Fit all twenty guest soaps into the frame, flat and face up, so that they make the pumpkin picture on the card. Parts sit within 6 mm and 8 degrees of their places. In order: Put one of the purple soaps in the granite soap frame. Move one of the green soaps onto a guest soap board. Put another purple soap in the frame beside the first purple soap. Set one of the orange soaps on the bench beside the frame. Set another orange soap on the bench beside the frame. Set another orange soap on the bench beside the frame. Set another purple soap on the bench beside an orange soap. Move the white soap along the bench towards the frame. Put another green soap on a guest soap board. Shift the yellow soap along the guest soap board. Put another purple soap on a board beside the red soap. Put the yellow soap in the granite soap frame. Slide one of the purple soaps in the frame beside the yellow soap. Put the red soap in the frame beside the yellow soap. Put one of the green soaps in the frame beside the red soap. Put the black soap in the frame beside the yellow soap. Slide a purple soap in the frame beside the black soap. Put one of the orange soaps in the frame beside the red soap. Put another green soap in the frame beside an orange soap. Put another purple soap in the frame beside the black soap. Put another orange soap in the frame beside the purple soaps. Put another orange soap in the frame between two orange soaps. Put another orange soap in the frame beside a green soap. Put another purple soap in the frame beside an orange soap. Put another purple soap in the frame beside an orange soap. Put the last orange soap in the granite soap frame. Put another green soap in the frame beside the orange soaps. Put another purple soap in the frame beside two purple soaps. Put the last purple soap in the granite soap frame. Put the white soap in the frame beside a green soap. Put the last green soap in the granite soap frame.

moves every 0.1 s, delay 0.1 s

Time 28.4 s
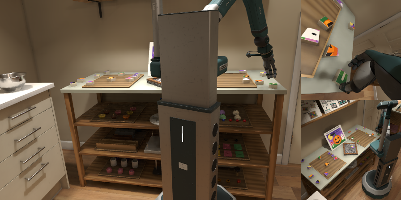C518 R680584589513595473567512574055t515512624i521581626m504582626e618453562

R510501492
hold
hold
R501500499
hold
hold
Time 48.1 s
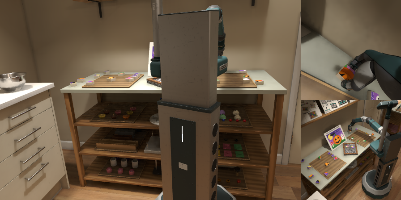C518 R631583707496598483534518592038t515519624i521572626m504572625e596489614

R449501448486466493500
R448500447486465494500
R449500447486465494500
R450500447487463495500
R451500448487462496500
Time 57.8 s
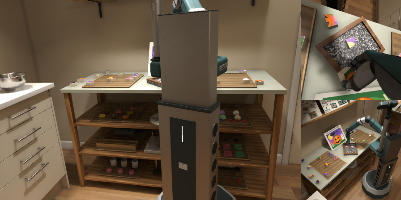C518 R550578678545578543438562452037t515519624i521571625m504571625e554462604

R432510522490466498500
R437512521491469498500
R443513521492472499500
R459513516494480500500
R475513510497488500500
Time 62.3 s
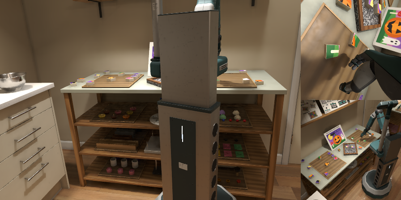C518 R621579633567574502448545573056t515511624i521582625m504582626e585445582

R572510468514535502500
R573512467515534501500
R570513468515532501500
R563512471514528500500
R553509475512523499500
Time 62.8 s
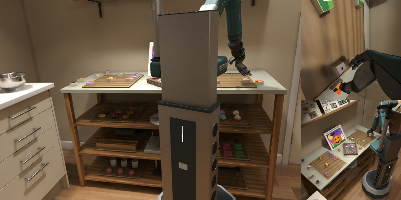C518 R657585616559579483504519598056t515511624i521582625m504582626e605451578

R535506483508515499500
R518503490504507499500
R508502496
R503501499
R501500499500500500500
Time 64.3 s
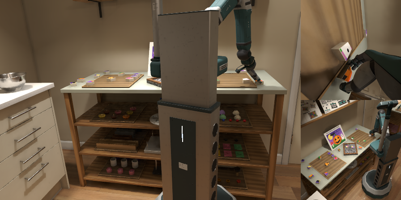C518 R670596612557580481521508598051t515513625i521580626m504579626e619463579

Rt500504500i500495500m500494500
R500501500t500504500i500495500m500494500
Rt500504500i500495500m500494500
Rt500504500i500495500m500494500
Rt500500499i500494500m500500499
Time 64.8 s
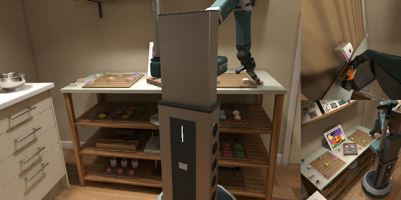C518 R670596612557580482521507598038t515519625i521573626m504571626e620464580

Ri500497500
Rt500505499i500498499m500497499
Rt501510499i500496499m500495499
R500499499t501510499
R500494500
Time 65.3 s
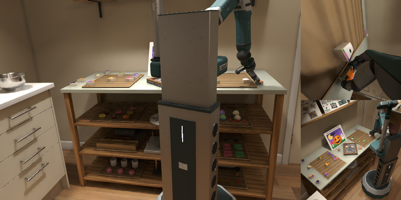C518 R670596612557580482521507598036t515519624i521571625m504569625e620464580

R500487500t500507499
R500477500t500506499i500497499m500497499
R500471500
R498478502500499500500
R493489504
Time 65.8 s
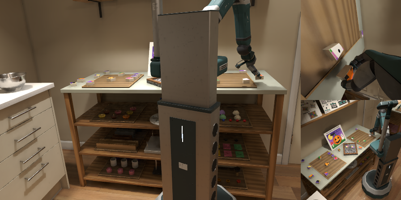C518 R669586612558580482520507598036t515519624i521571625m504569625e615457576

R480496513501496501500
R467498523501493502500
R455499531502490502500
R447500537502488503500i500496500
R443500540502487503500
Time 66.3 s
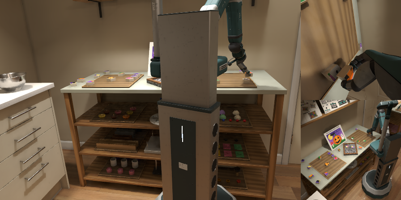C518 R653584624557581491508506600036t515519624i521571625m504569625e607454580

R441500542502487503500t500507499
R440499543502487504500t500508499m500496499
R441499544502487504500i500495499
R442500543502487504500
R442500541502488504500
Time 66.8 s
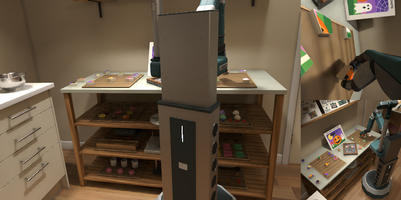C518 R623584647553585507484502599036t515519624i521571626m504569625e593453590

R442500541501488504500
R441500541501488504500
R440502542501489504500
R439504542501490504500
R442508539501491504500
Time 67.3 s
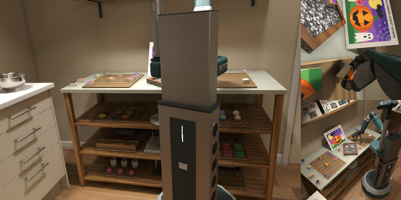C518 R594585670545588518463499593036t515519624i521571626m504569625e579456598

R449510534501492504500
R463511524500495503500
R476510514500497502500
R487507505
R494503501t500507499i500496499
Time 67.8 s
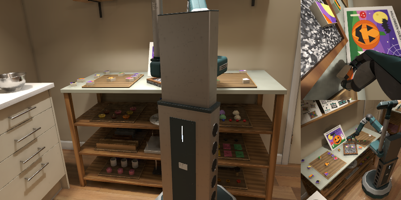C518 R574590683538590522454497589036t515519624i521571626m504569625e569464606

Rt500506499i500497499m501497499
hold
hold
R500501499t500506500
R500503499501499499500
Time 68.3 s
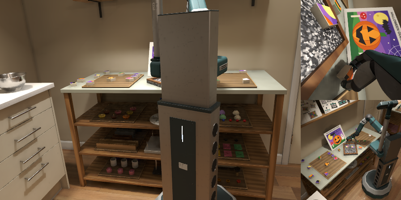C518 R573591683538590523454497589036t515519624i521571625m505569625e568465607

R500507499501497498500
R500510499500497497500t500505500i500498500m500498500
R500508499500498498500t500502500i500499500m500499500
R500504500t500499500i500501500m500501500
R500501500t500497500i500503500m500503500
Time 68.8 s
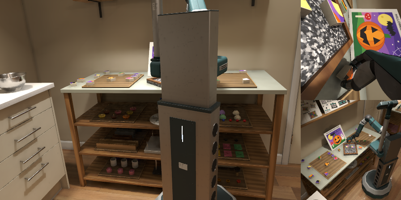C518 R573595683540588525451498587037t515518625i521571625m505569626e568467609

Rt500495500i500505500m500505500
Rt500491499i500510500m500513500
Rt500494500
Rt500497500
R500497500i500502500
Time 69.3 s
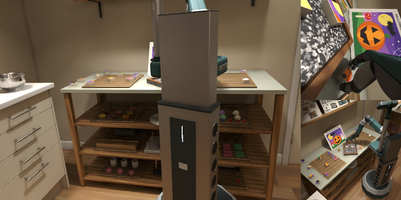C518 R573595683540588525451498587057t515510625i521581625m504582626e568467609

R500492499
R501485499
R503480500500501501500
R512481501500506504500t500495500i500506500m500505500
R527489501501515509500
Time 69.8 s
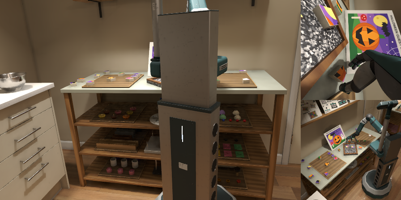C518 R574588683540589524453497588058t515510625i521583625m505583625e568463606

R545496502502524515500
R562500504504532520500
R572500504505537523500
R575498502507538524500
R576497501509538523500
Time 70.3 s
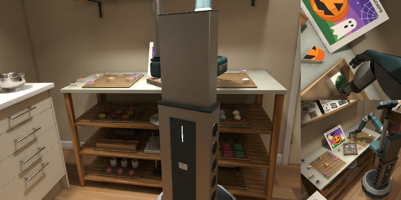C518 R603586684517597515509484598068t515505625i521588625m504588625e581463604

R576499501510537523500
R577500500511537523500
R576501499512536522500
R574502499514535522500
R575502499515535521500
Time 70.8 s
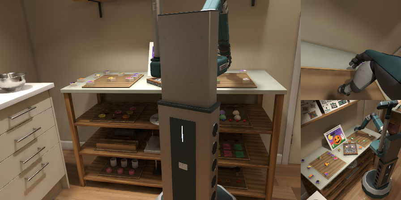C518 R637586684491595530571485569068t515505625i521588625m504588625e600469602

R571501499514531519500
R564500499514527516500
R550500499511521512500
R532501498507513507500
R516501498503506503500
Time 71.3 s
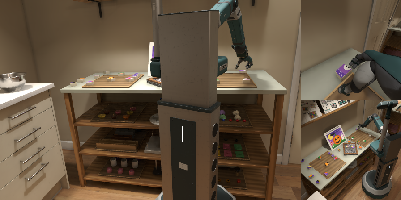C518 R673586685486578561598504518068t515505625i521588625m504588625e614480599

R506500499
hold
R501500499
hold
R500500500500499499500t500504500i500495500m500495500
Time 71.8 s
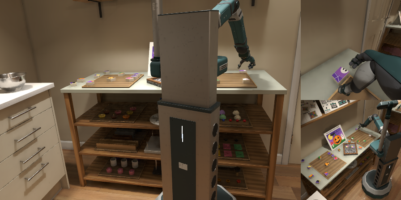C518 R675586685487577562599505515068t515505625i521588625m504588625e615482599

R500500501498497498500
R501500504492492494500i500495500m500495500
R501499508485483488500t500503500
R500499512479474483500t500500499m500499500
R500498515475468480500t500504500i500496500m500498500
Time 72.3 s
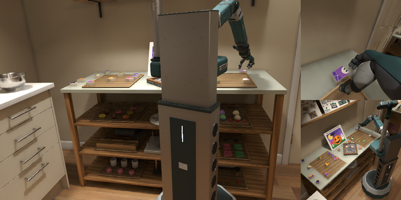C518 R676586687487588546594496533058t515510625i521583625m505582626e615483600

R500498516474464479500t500501500i500499500m500499500
R500498515473461478500t500502500
R499499514475460479500m500501500
R497502514476460480500i500501500
R497505512479463483500
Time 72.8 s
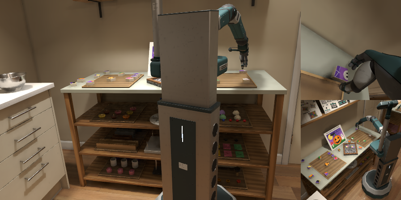C518 R677586692507600500553497584055t515512624i521581625m505582626e614491604

R498506509484471487500
R498508506490481492500
R499511503495490496500
R501514501
R501516500
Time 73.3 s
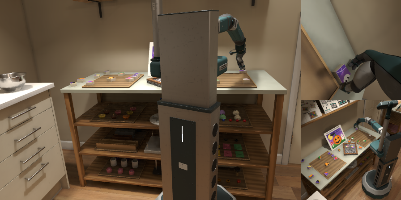C518 R676590696532593483510515598055t515512624i521582625m505582626e614504609

R501515500t500505500i500495500m500495500
R500509500
Rt500505500i500495500m500495500
Rt500504500i500495500m500495500
Rt500504500i500495500m500495500
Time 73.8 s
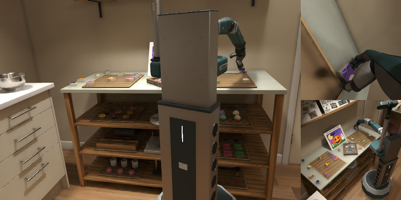C518 R677596696532593483510515598046t515516624i521577625m505577626e614509609

Rt500504500i500495500m500495500
Rt500499500i500501500m500494500
Rt500503499i500498499m500499499
Rt500508499i500496499m500499499
Rt500510499i500495499
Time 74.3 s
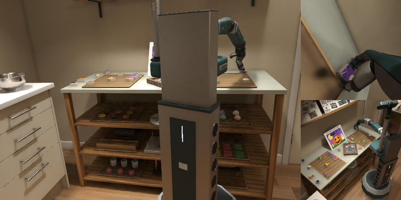C518 R677596696532593483510515598041t515517624i521573625m505573626e614509609

Rm500498499
R500498500m500497499
R500492501
R501481501i499495500
R501467500
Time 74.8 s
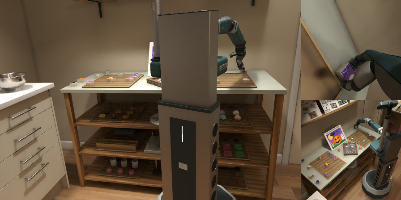C518 R677594696532593483510515598040t515518624i521573625m505573625e614508609

R499461500
R494468499
R484480499500501503500
R468490499500503506500
R452496498499505508500
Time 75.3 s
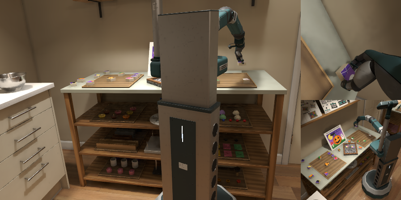C518 R672579696529594483511515598040t515518624i521573626m504573625e612494607

R439498496499506510500
R432499496498506510500
R430499494497506510500
R429499494497506510500
R428500495497506510500
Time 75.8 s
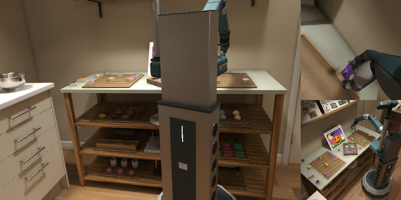C518 R637578694510597478518519596040t515518624i521573626m504573625e599478608

R428501496496506509500
R429502497495505509500
R428501498495505508500
R428500499495505508500
R427499498494504507500
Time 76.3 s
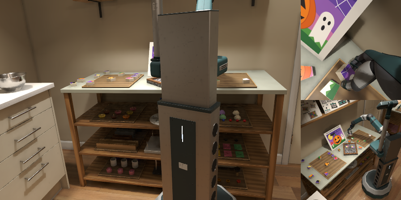C518 R602579692493596472524528593040t515519624i521573626m504573625e584470608

R428497499494504506500
R429497498494504505500
R429499497494504505500
R429500496493505504500
R429500494493505503500
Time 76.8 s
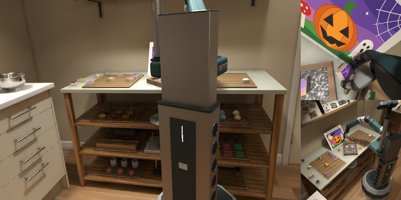C518 R559578691479590462527542586040t515519624i521573626m504573625e567469610

R428502494493504502500
R429505494493504502500
R430508495494505501500
R430510496494505500500
R432511496494505500500
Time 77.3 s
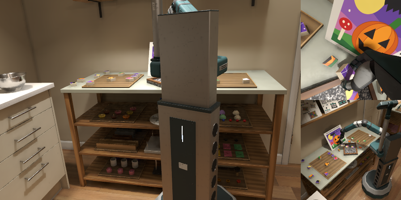C518 R524580689473584454532553578040t515519624i521573626m504573625e549477613

R438512498495504499500
R449512498496504499500
R467512499497503499500
R482510499
R493506499
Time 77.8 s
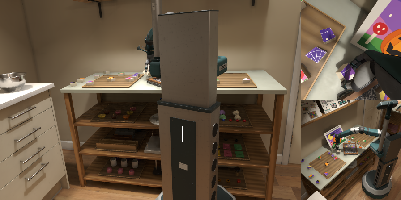C518 R494586688471580448539560570040t515519624i521573626m504573625e534496616

R499503500
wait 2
R500499500
hold
Ri501494499m499498500
hold
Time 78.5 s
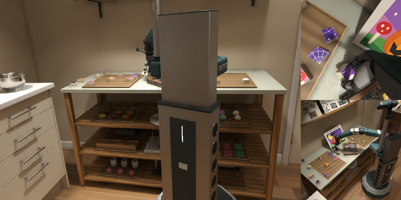C518 R492588688471580448539560570040t515519624i521573626m504573625e533499616

R500501499
R500504499500501500500
R500508499
R500511499499501500500t501506499i499496499
R501510499t500502500i500498500m500499500
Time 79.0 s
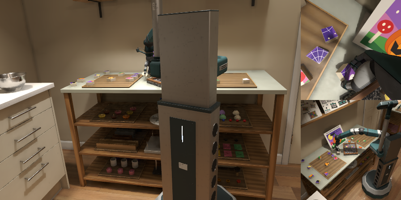C518 R492590687470580448539560570040t515519624i522573626m504574626e532500616

R501506499t500499500i500501500m500501500
Rt500497500i500503500m500503500
R500500500t500495500i500505500m500505500
Rt500490500i500511500m500510500
Rt500493500i500508500
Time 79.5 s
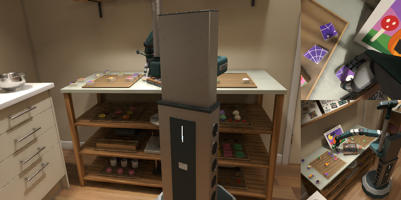C518 R492593687470580448540560569044t515516624i522575626m503576626e532502616

Rt500496500
Rm501501500
R500494500
R500487500
R501475499
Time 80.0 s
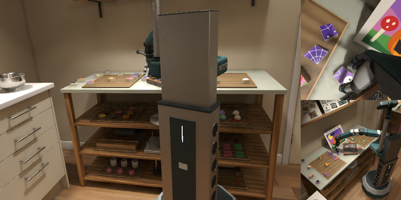C518 R492592687470580448540560569060t515509625i522584626m504584626e532501616

R504466498500501500500t500505500i500496500m500495500
R516471494502502501500
R531483488503503501500i500496500
R547491481505505502500t500502500
R559496476506507502500t501507499i499496499m500497499
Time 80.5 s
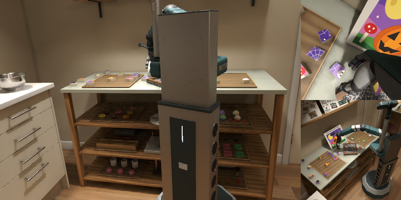C518 R499579685468581451541559570052t515513625i522580626m504580626e537484613

R565499472507508502500t500501500i500498500m500499500
R568502471507509502500i499500500
R569502472507510501500t500498500i500501500m500501500
R569501473507511501500
R569501473507512501500
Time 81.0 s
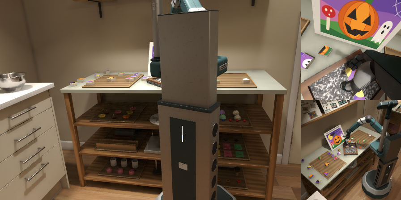C518 R532578671458585469551550570049t515515624i521578626m504579626e554459601

R570501472507513500500
R570501471507513499500
R570500470507513499500
R569499469506515498500
R568499468506516498500
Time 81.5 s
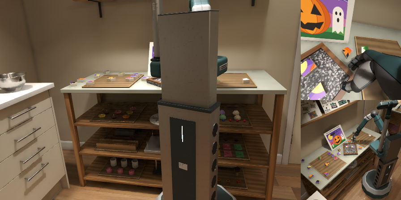C518 R568578655454588493567540562049t515515624i521579625m504579625e571448590

R567499466507516497500
R565500464507516497500
R565502462506517496500
R567505460506518495500
R566508460506518495500
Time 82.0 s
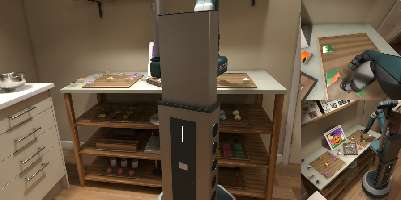C518 R602578637460590519586529543049t515515624i521579625m504579625e584443579

R565511460505518495500
R565512460505518494500
R563512460505518494500
R557510464504516494500
R548508469503513494500
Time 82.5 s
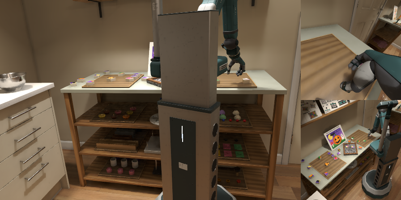C518 R635582617479590539598517514049t515515624i521579625m504579625e602447573

R533506478501508496500
R519503487500504498500
R510502494500502499500
hold
hold
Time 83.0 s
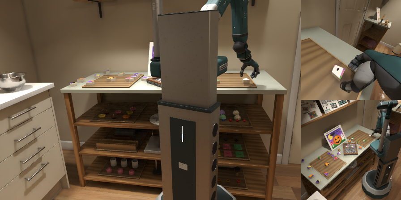C518 R650585608490589544599511501049t515515624i521579625m504579625e610450570

hold
R501500506500499500500
R502502514500498500500
R505508522500496500500
R507513525500496500500
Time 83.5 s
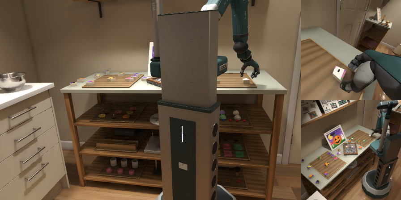C518 R651585611489589544599511502049t515515624i521579625m504579625e611451571

R504518518
R500519507500499500500t500505500i500495500m500495500
R499513502
R499506500t500505500i500495500m500495500
Rt500504500i500495500m500495500
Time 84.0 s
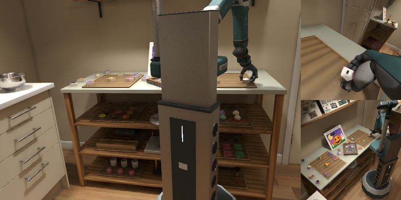C518 R653593618487589543599511506044t515517624i521576625m504576625e615459578

Rt500504500i500495500m500495500
R500500500i500495500m500495500
Rt500499500i500495500m500498500
Rt500502500i500499500
Rt500507499i500498499
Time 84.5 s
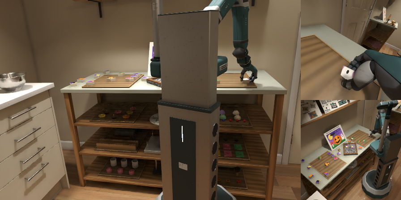C518 R653594618487589543599511506034t515520624i521569626m505570626e616459578

Rt501510498i500497499m500498499
Rt501510498i500495499m500497499
R500499500t500508499m500496499
R500494500
R500486500
